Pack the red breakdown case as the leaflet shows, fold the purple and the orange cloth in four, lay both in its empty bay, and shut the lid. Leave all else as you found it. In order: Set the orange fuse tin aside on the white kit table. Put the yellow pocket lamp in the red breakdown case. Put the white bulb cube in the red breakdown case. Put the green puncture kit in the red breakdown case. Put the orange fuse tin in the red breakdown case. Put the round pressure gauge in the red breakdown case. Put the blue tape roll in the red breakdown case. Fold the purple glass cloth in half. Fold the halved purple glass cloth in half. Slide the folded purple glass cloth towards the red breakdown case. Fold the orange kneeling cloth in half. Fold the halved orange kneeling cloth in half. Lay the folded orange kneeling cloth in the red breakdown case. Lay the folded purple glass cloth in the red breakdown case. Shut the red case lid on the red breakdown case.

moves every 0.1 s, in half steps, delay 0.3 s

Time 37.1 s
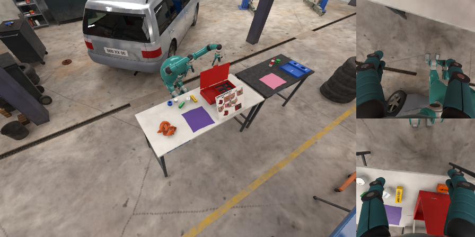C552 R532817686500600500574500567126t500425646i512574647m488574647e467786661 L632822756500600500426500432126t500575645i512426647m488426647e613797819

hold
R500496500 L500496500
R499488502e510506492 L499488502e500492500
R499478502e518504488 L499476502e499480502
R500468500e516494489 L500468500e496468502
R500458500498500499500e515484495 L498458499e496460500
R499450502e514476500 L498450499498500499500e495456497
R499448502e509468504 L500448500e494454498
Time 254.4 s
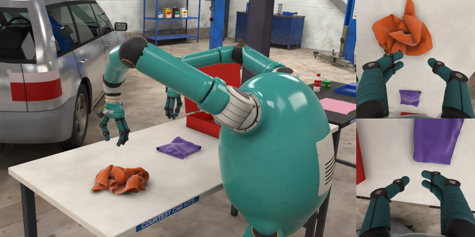C518 R497644712500600500451500413025t500478645i512520647m488520647e572571719 L443640610500600500418500557051t500535645i512467647m488466647e470547553

B494516515
B496509508
hold
hold
hold
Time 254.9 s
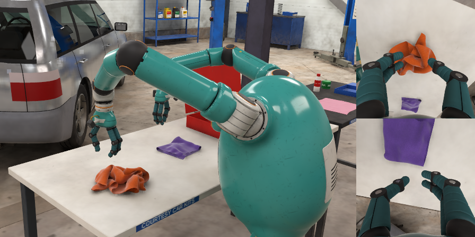C518 R485644693500600501458501409025t500478645i512520647m488520647e559571704 L440640587500600500414500551051t500535645i512467647m488466647e471547530

hold
hold
hold
hold
L488514508500502500500t500498500i500502500m500502500
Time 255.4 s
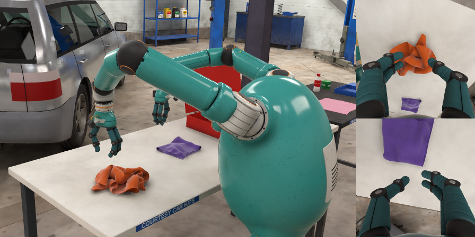C518 R486645693500600500458500409025t500478645i512520647m488520647e559571703 L440640587500600500414500551051t500535645i512467647m488466647e472547529

L474530513500504500500t500495500i500505500m500505500
L458548519500504500500m500505500
L448558526500506500500t500495500i500505500m500506500
L445562528500508500500t500495500i500505500m500506500
L448558526501506501500t500499500i500501500m500501500
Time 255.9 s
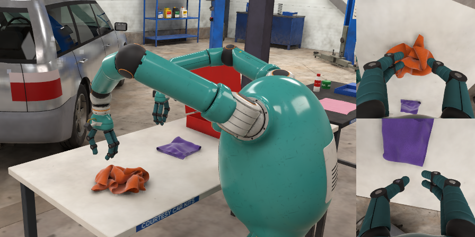C518 R486645693500600500458500409025t500478645i512520647m488520647e558571703 L436644588500600500415500552046t500532646i512469647m488469647e470550531

L459546521501504501500t500492498i500506498m500506498
L472532514501504501500t500498500i500503500m500502500
L485516508t500493499i500505499m500506499
L494506503t500501501i500500501m500500501
hold
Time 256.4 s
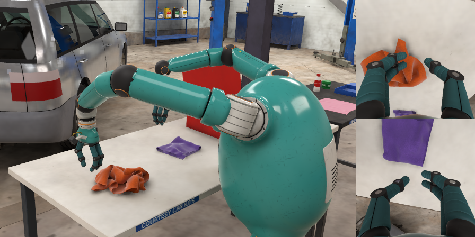C518 R486645693500600500458500409025t500478645i512520647m488520647e558571703 L423658594501600500418501557033t500525645i512475646m488475646e465566542

hold
Lm500499500 B499500500
B491502501
B479506502
B471509503
B472509503
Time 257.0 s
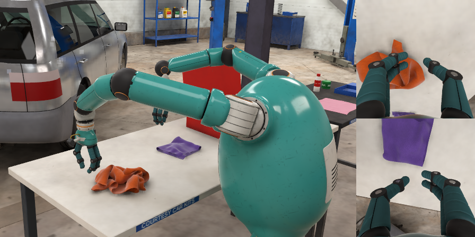C518 R486645693500600500458500409025t500478645i512520647m488520647e559571703 L422660595500600500418500557031t500525645i512476647m488476647e465569544

B484505502
hold
hold
hold
hold
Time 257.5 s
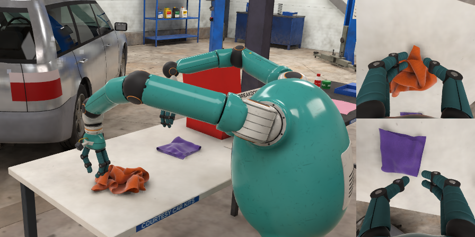C518 R495643682499600501459500409025t500478645i512520647m488520647e566570694 L431659584499600501418499557032t500525646i512476647m488476647e474569534

hold
hold
hold
hold
hold
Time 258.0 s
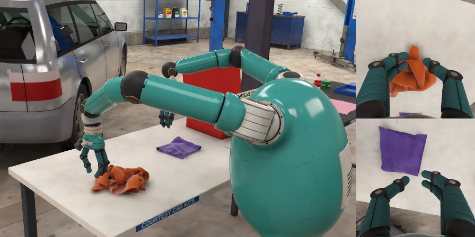C518 R493644683500600500459500409025t500478645i512520647m488520647e566570694 L430659585500600500418500557032t500525646i512476647m488476647e474569534

L503526497499500499500
L502552496497500497500
R499504501 L500558497
L500546500
L501540499500500500500
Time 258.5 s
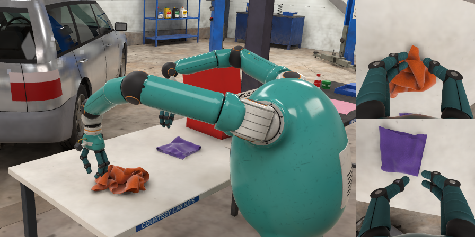C518 R493644683500600500459500409025t500478645i512520647m488520647e566570694 L430661585500600500418500557032t500525646i512476647m488476647e474570535

L501538499
L500524500
hold
hold
Lt500497501i500504500m500504500
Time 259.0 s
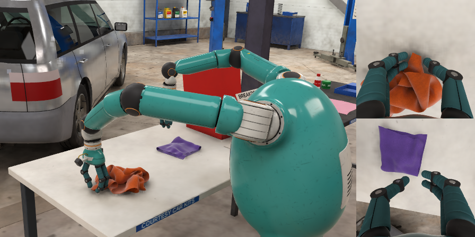C518 R493645684500600500459500409025t500478645i512520647m488520647e566571694 L431674585502600499418502557032t500525646i512476647m488476647e473579537

Lt500496500i500505500m500505500
Lt500496500i500505500m500505500
L501506499t500495500i500505500m500505500
Lt500495500i500505500m500505500
Li500505500m500505500
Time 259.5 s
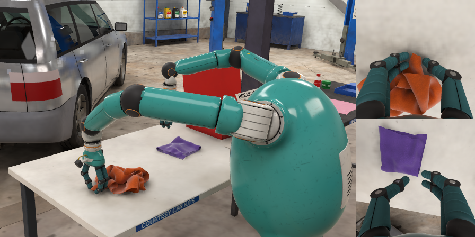C518 R493645684500600500459500409025t500478645i512520647m488520647e566571694 L430675585501600499418501557026t500522646i512479647m488479647e473579537

Lt500495500i500505500m500505500
Lt500495500i500505500m500505500
Lt500495500i500505500m500505500
Lt500495500i500505500m500506500
Lt500495500i500505500m500506500
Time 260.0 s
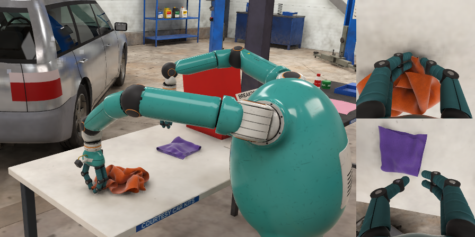C518 R493645684500600500459500409025t500478645i512520647m488520647e566571694 L430675585501600499418501557014t500517645i512486647m488486647e473580538

Lt500495500i500505500m500506500
Lt500495500i500505500m500506500
L502506496t500495500i500506500m500506500
Lt500495500i500506500m500506500
Lt500494499
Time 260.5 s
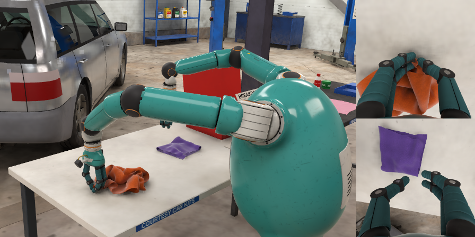C518 R493645684500600500459500409025t500478645i512520647m488520647e566571694 L430675585501600499418501557001t500511645i512493647m488493647e473580538

Lt500493497i500506497m500507497
Lt500481490i500515492m500516492
Lt500471483i500523487m500524487
Lt500469481i500525486m500526485
hold
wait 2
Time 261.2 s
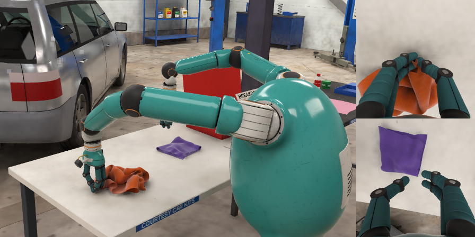C518 R493645684500600500459500409025t500478645i512520647m488520647e566571694 L430675585501600499418502557000t500509646i512496647m488496648e473580537

hold
Lt500471482
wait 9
Rt500495500i500505500m500505500 L511480506501500501500
L523452514504500504500
Ri500505500 L531418523507500507500
L540402529507500507500
L544394533507500507500e523410487
L546394534507500507500
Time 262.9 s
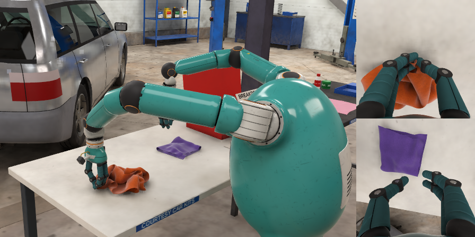C518 R493645684500600500459500409031t500475646i512523647m488523647e566571694 L433670587500600501418500557000t500508645i512497647m488497647e473574536

L546394534507500507500
L548398535507500507500
L552402540508500509500
L559406544508500509500
L564410550510500508500
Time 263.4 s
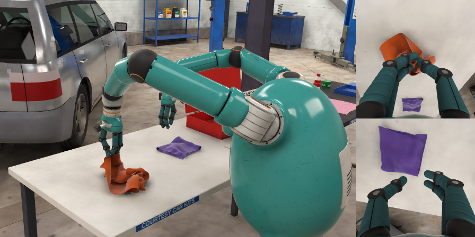C518 R493645684500600500459500409035t500474645i512525647m488525647e566571694 L444642596492599508418489556000t500508645i512497647m488497647e479551532

L569418553508500506500
L572426556507500507500e545448526
L576430561508500509500
L579434561508500509500
L580434562508500509500
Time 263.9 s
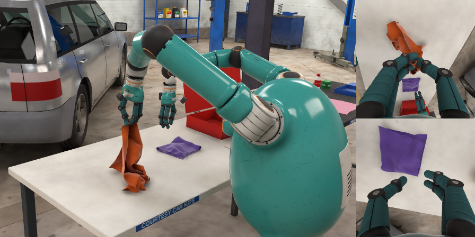C518 R493645684500600500459500409035t500474645i512525647m488525647e566571694 L460617609483597516419477555000t500508645i512497647m488496647e489535532

L580436562507500507500
L580436562508500506500
L580436562510500508500
L580436562508500509500e566470540
L580436562508500509500
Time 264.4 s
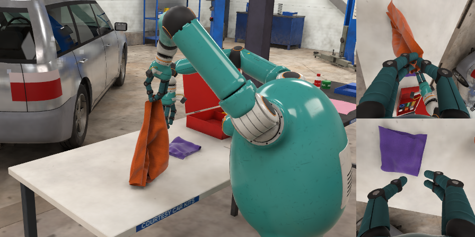C518 R493645684500600500459500409035t500474645i512525647m488525647e566571694 L480598626475594522422467553000t500508645i512497647m488497647e502524542

L580436562510500508500
L579440561510500508500e543498542
L571446552508500509500e526508538
L540480515503500503500e501508516
L507518475499500499500
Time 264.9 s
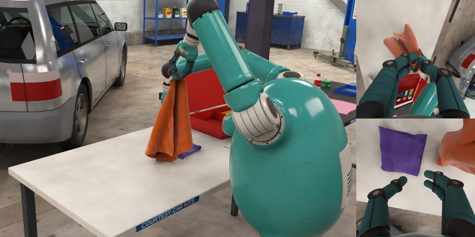C518 R493645684500600500459500409035t500474645i512525647m488525647e566571694 L502580644468590529425457550000t500508645i512497647m488497647e519517553

L480548442495500494500
L466564426492502491500
L460570423492500491500
R500500500 L461570424492500491500
L461570424492500491500
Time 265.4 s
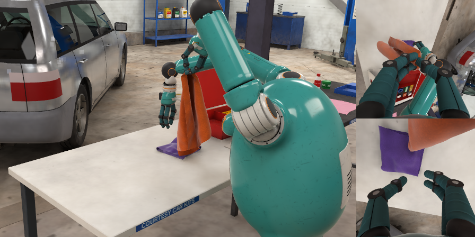C518 R493645684500600500459500409035t500474645i512525647m488525647e566571694 L510579644466589530426455549000t500508645i512497647m488497647e518517554

L460570423492500491500
L460570423491500490500e460518453
L460570423491500490500
L461570424490500492500
L460570423490500492500
